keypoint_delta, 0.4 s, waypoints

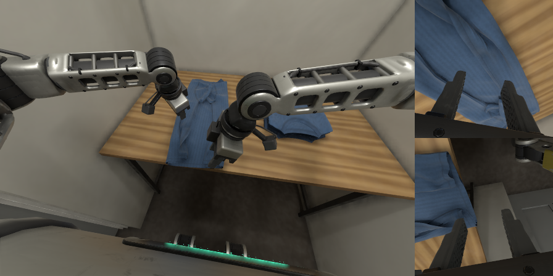R 17 341 204, -31 95 2, -9 0 -100, 44. L -107 348 397, -2 93 36, -61 -29 73, 45. Base. Head 8 52. Camera 530, 0 79 61, 100 0 0

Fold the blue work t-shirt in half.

R497540528536506507533509498 L471540470531518475496503451
